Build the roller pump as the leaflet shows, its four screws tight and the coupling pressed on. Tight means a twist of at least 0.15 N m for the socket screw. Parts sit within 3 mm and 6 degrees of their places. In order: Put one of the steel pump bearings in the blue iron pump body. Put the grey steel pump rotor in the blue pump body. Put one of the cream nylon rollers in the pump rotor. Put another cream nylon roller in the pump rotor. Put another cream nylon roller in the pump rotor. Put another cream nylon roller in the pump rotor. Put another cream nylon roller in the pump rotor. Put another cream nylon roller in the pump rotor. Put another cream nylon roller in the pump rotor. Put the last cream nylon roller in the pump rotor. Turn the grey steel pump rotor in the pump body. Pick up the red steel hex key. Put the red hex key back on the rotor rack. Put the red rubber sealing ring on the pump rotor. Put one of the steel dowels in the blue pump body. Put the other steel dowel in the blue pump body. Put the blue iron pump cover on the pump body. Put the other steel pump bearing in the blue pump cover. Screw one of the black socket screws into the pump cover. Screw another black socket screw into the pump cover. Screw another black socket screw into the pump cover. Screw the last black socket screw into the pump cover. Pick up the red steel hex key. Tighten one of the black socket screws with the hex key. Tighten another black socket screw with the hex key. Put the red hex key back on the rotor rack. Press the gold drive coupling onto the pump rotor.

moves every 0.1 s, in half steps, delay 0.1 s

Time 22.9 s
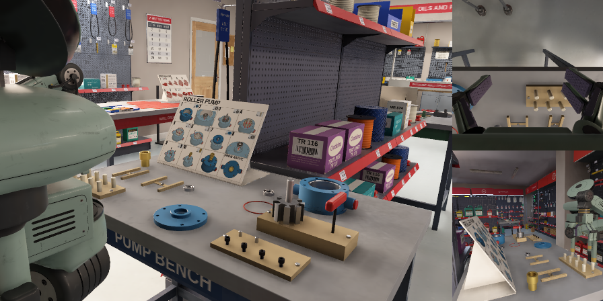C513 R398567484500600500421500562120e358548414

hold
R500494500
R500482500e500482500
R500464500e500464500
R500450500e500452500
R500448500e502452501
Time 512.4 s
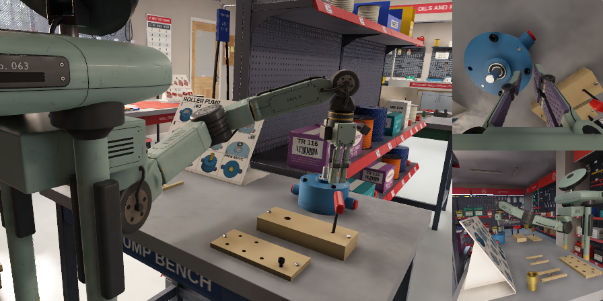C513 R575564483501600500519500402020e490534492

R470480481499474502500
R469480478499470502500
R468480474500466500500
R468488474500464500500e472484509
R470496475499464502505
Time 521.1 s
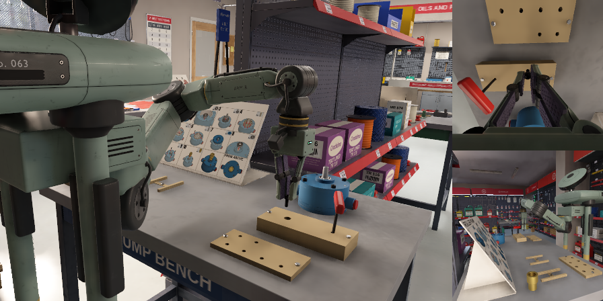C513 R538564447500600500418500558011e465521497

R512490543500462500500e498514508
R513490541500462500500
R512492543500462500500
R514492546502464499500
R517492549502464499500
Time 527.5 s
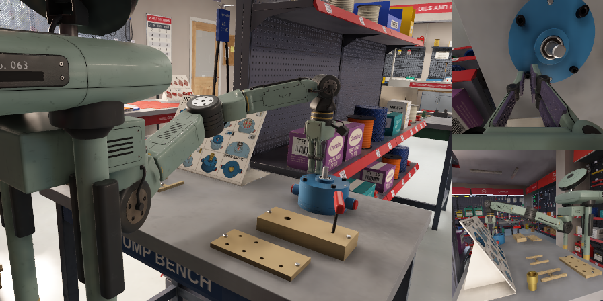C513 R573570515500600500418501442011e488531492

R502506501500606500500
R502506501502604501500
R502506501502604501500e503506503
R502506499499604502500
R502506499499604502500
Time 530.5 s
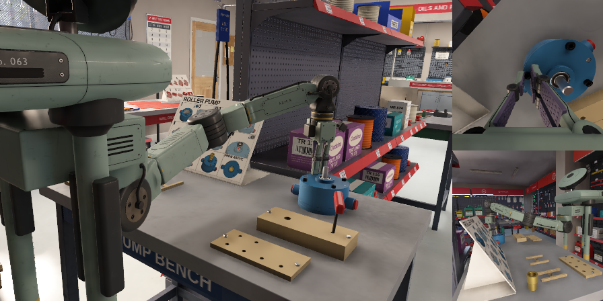C513 R573570514501600500526500404011e489539495

hold
R498508501499500502514
R498508501499500502504
R498508499499500502504
R500502500500500500500
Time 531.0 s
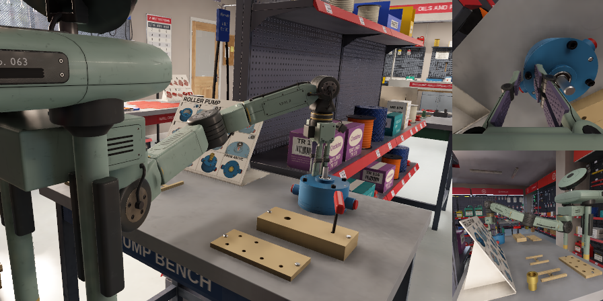C513 R572571514500600500526500403019e489540495

hold
hold
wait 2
R501498498500484500500e499492498
R500498500500468500500
R499498502500446500500
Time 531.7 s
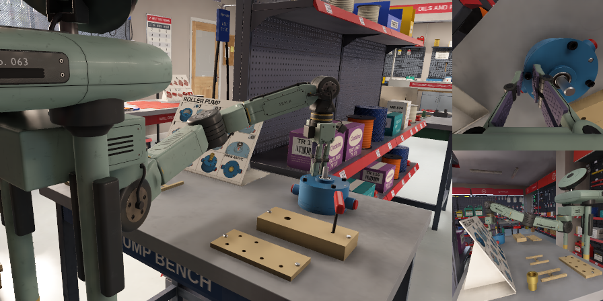C513 R572571514500600500533500406018e489539495

R500498500500428500500
R502498499500412500500e501494498
R502498499500402500500
R500498500500396500500
R500500500500398500500e498496499
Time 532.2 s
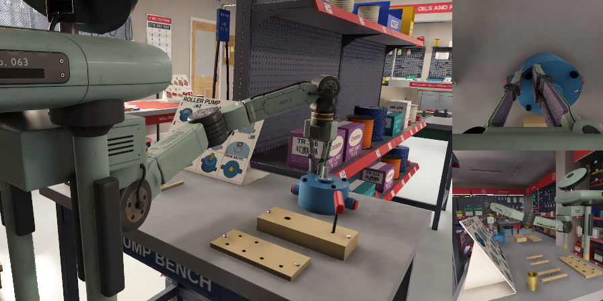C513 R573570514500600500589500454018e489539494

R500500500500398500500
R500498500501394498500
R500500500501396498500e496494499
R501500498498396499500
R501498498498396499500
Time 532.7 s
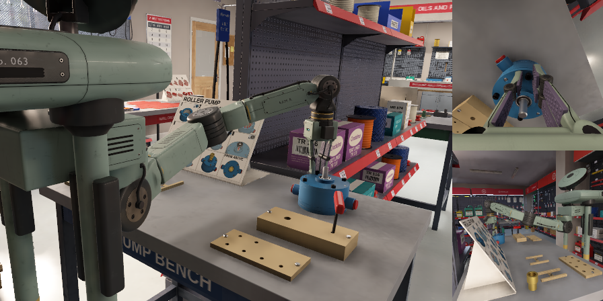C513 R573570514501600501589499546018e489537494

R501498498500396500500e501494498
R500500500500396500500
R500500500500396500500e501492498
R502500501498394499500
R502500501500396500500
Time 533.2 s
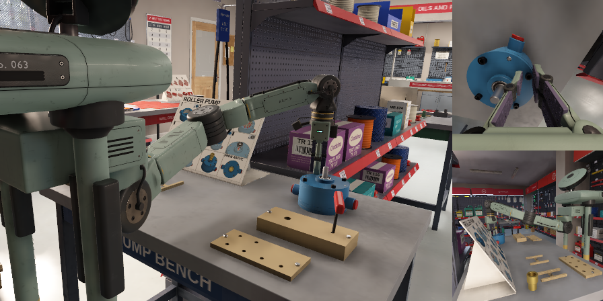C513 R573570514500600500514500599018e489536494

R500502500500396500500e501494498
R500502500500396500500
R502498501500396500500
R502500501498394499500e500492500
R501502502500396500500
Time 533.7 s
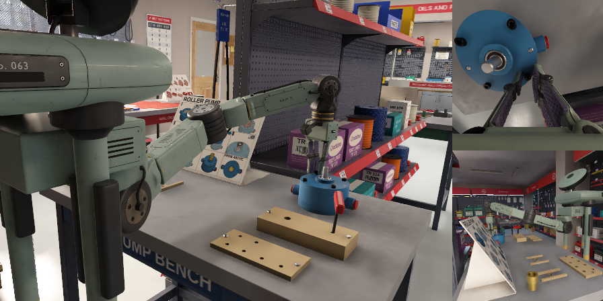C513 R573570514500600500426500568018e489535493

R499500504500396500500
R500500500501396498500e496494499
R500500500501394498500
R500500500500396500500
R500500500498394499500e499492498
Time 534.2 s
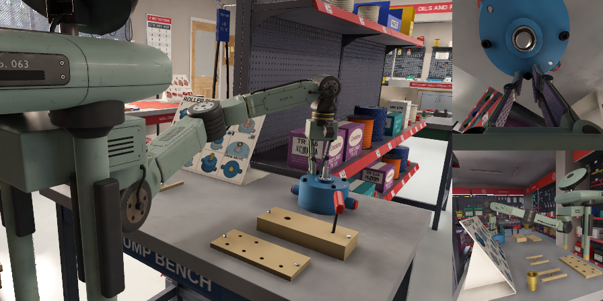C513 R573570515500600501402501478018e489534493

R500500500498396499500
R498498501500400500500
R498500501500406500500e496492499
R498500501500418500500
R500498500500438500500
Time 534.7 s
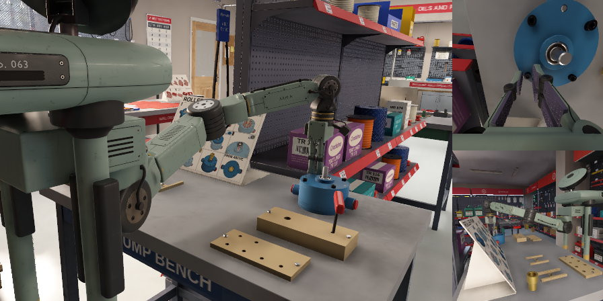C513 R573570515500600500457500410018e488532492

R502500501500458500500
R502502501500478500500
R500502500500492500500
hold
hold
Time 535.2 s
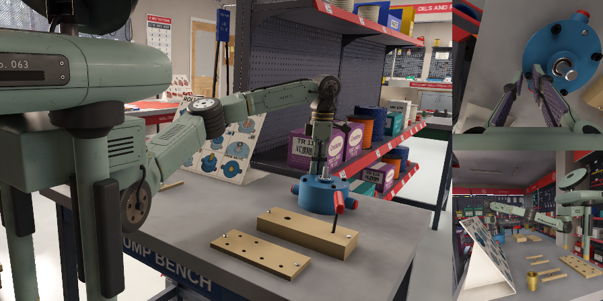C513 R573570514500600500483500401018e488532492

R500500500500500500482
hold
hold
hold
hold
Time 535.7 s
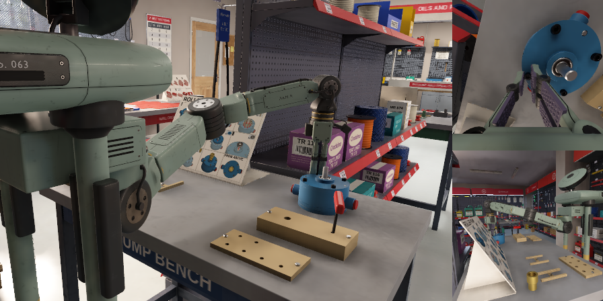C513 R573570514500600500483500401011e488532492

hold
hold
hold
R499498502500516500500
R500498500500534500500
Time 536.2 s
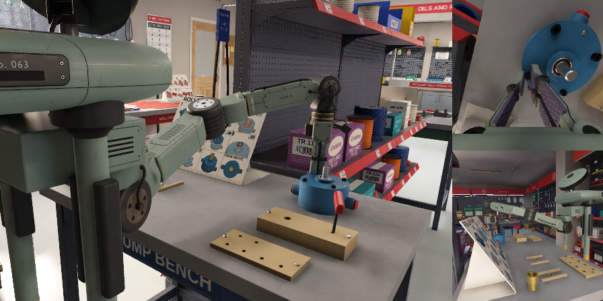C513 R573570514500600500479500402010e488532492

R500498500500556500500e500498500
R500500500502574501500
R500498500502590501500
R500498500500602500500e500506500
R500500500500606500500
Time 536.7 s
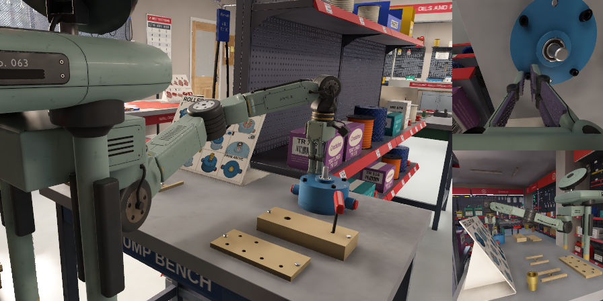C513 R573570514500600500420500440010e489533493

R500500500500608500500
R501500498500610500500e499504502
R501500498500610500500
R501500498500608500500
R498500499500608500500e499504502
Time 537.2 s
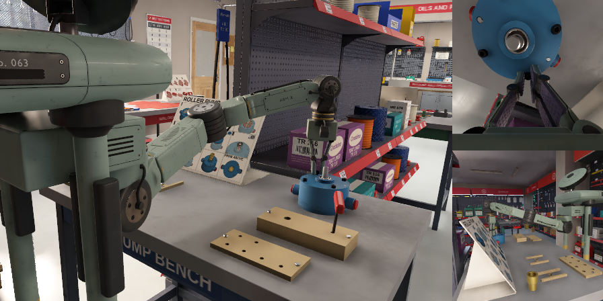C513 R573570515500600500406500535010e489535493

R498500499500608500500
R498500499500608500500
R498500499500610500500e499502502
R498498499500608500500
R498500499500608500500
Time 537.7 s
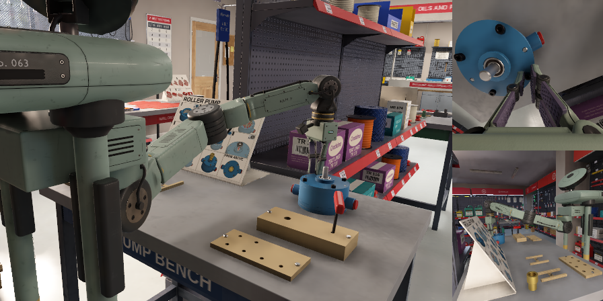C513 R573570514500600500480500598010e489536494

R498500499500608500500e499504502
R498500499500610500500
R498500499500608500500
R498500499500610500500e500502500
R500500500500608500500
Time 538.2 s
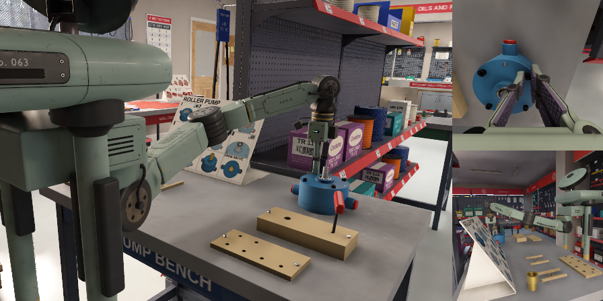C513 R573570514500600500572500569010e489537494

R500498500502608501500
R500498500500608500500e500500500
R500498500500608500500
R500498500500608500500
R500498500500608500500e502500499
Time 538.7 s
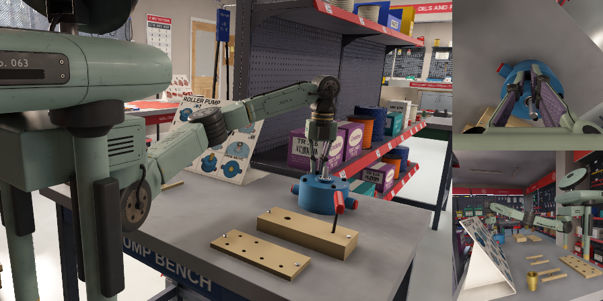C513 R573570514500600500597500477010e490539494

R500498500500606500500
R500498500500596500500
R500498500500584500500
R501498498500566500500e498496499
R501498498500546500500
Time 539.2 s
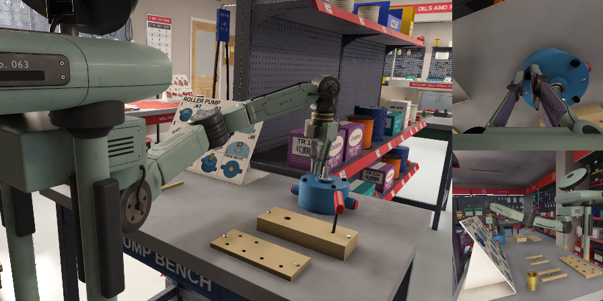C513 R573570514500600500549500413010e490539494

R501498498500522500500
hold
hold
R501498498500500500508
hold
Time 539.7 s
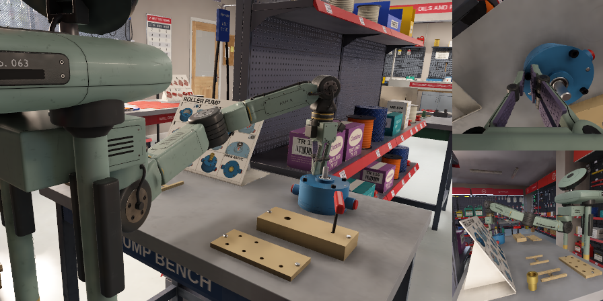C513 R573570514500600500540500408011e490539494

R500498500500500500515
R500500500500500500504
hold
R499500502500500500493
hold
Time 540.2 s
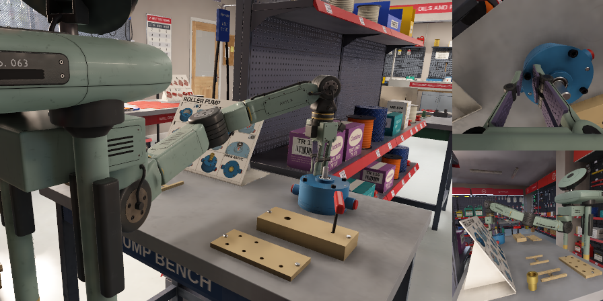C513 R573570514500600500540500408016e490539494

hold
hold
hold
R500500500500484500500
R500500500500468500500
R500500500500448500500
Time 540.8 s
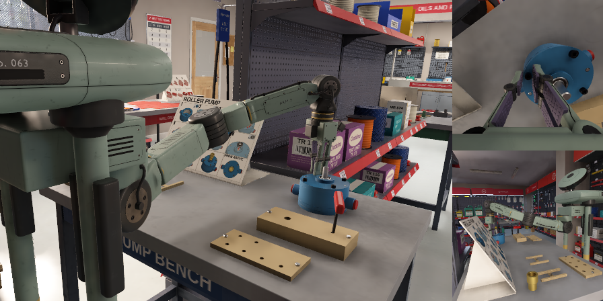C513 R573570514500600500547500412018e490539494

R499502498500430500500e496496501
R499500498500414500500
R498498499500402500500
R500500500500396500500e498496499
R500502500500400500500
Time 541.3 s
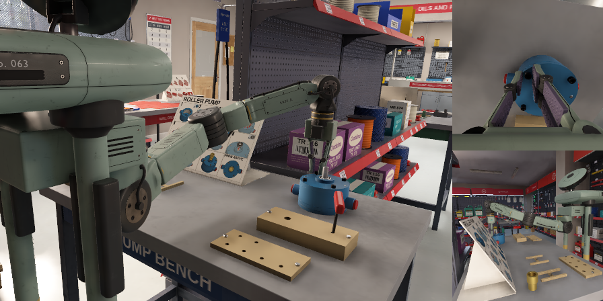C513 R573570514500600500594500467018e489538494

R500498500500400500500
R500500500500396500500e498496499
R502500499500398500500
R501500498500398500500
R501500498498398499500e496496499
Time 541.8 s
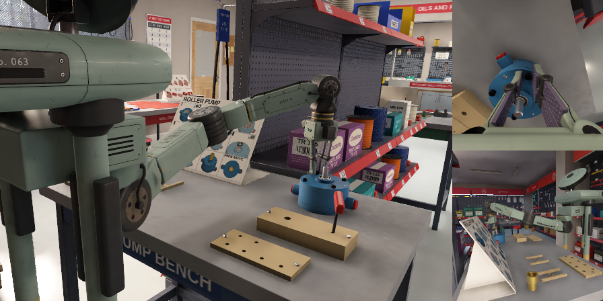C513 R573570514500600500583500556018e490537494

R500500500501396498500
R500498500500396500500
R501500498500400500500e501494498
R501500498500396500500
R500498500500398500500
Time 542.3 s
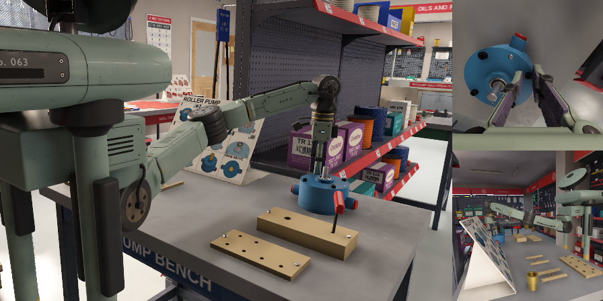C513 R573570514500600501504499600018e489536494

R502500501498396499500e501494498
R502502501498398499500
R499500502500400500500
R499500502500396500500e499494498
R501500502500396500500
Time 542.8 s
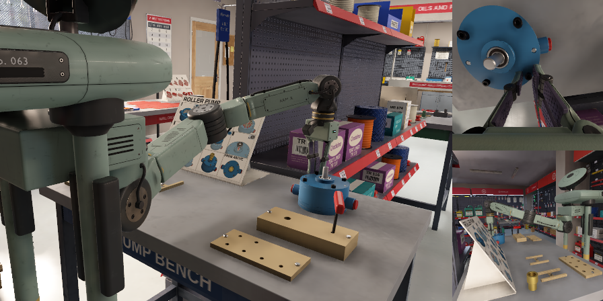C513 R573570514500600500421500561018e489535493

R499500502500398500500
R500500500500398500500e496492499
R500500500500396500500
R500498500500398500500
R500500500500398500500e497494497
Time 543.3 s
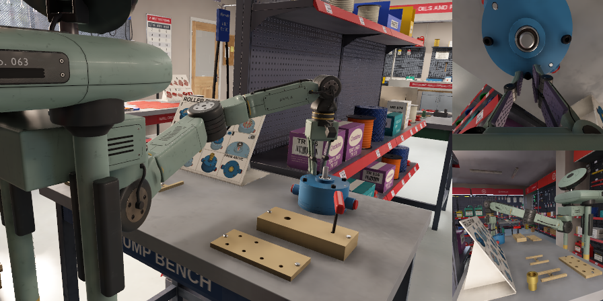C513 R573570514500600500404500471018e489534493

R500502500500398500500
R500500500501398498500
R500500500501406498500e496492499
R498500501500420500500
R500498500500440500500
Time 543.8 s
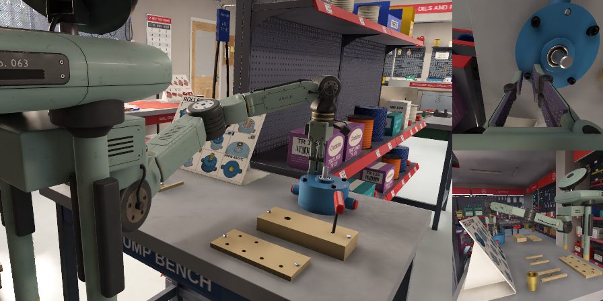C513 R573570514500600501462501408018e488532492

R500500500500456500500
R500500500500478500500
R500500500500492500500
R500500500
hold
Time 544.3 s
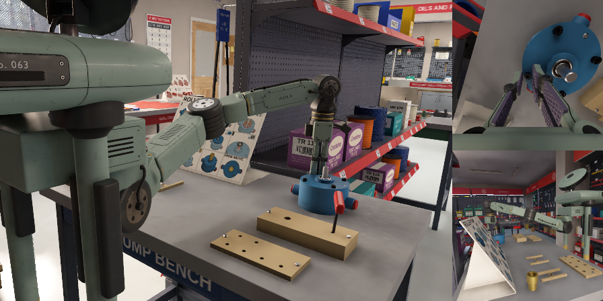C513 R573570514500600501488501401018e488532492

R500502500500502500482
hold
R500500500
hold
hold
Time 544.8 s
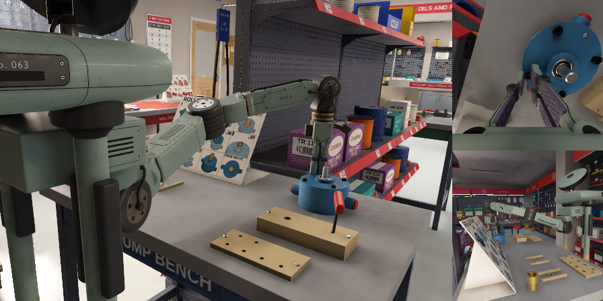C513 R573570514500600501488501401011e488532492

hold
hold
hold
R500500500500514500500
R500500500500532500500e498496499
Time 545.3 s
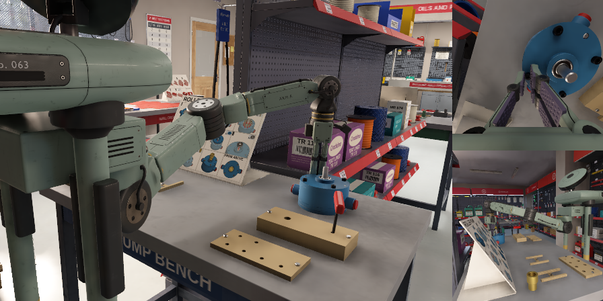C513 R573570514500600500487500401009e488532492

R500500500500552500500
R500500500500570500500
R500498500500586500500
R501498498500594500500e502504501
R501498498500600500500
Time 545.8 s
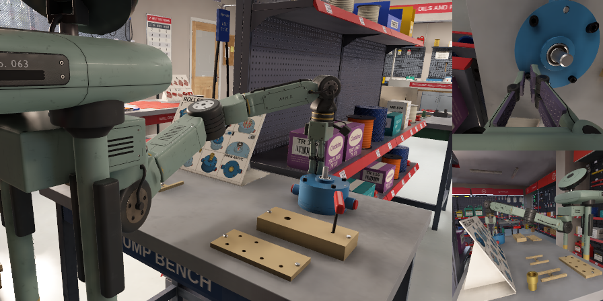C513 R573570514500600500433500426009e488533493

R501498498500604500500
R499500498500602500500e500502500
R499500498500602500500
R499500498502602501500
R499500498500604500500e501504502
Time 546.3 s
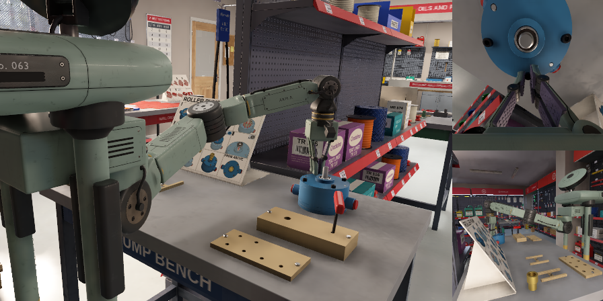C513 R573570515501600500401501512009e489535493

R499500498499602502500
R499500498499602502500
R499500498500600500500e499504502
R499500498500604500500
R498500499500604500500
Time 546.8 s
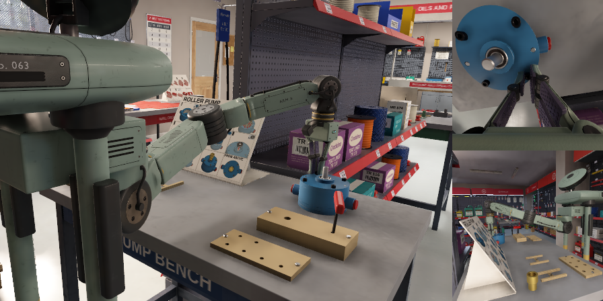C513 R573570514501600500450500587009e489536494

R498500499500604500500e499502502
R498500499500602500500
R498500499502602501500
R498500499502604501500e502502501
R500500500500604500500
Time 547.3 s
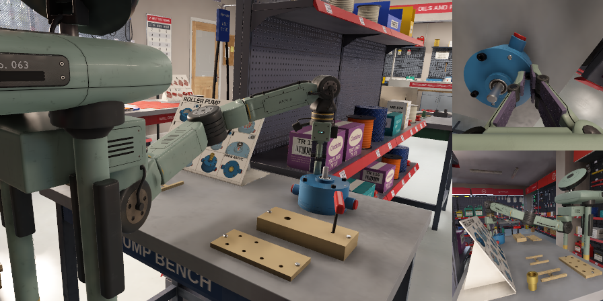C513 R573570514501600500542500591009e489537494

R499500502500602500500
R499500502500602500500e501500502
R499500502502604501500
R499500502502602501500
R499500502500604500500e502502499
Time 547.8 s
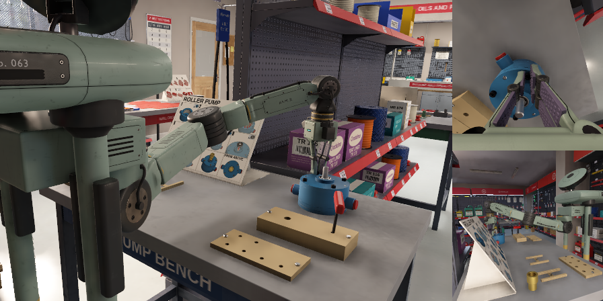C513 R573570514500600500598500518009e489538494

R499500502500602500500
R502500501500604500500
R502500501500600500500e502500501
R502500501500592500500
R499500502500580500500
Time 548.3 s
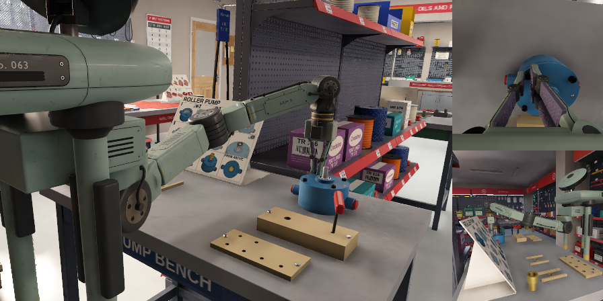C513 R573570514500600500574500432009e490539494

R499500502500560500500
R499498502500542500500
R500498500500522500500
hold
hold
